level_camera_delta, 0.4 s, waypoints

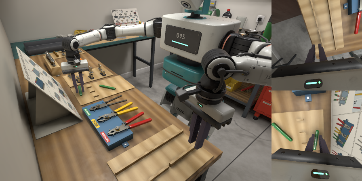R -311 491 796, 0 100 0, -93 0 -36, 21. L 189 408 357, 0 100 0, -47 0 88, 15. Base. Camera 521, 0 53 85, 100 -1 0

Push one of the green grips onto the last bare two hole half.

R500509500500499500479 L500500500 B500500500
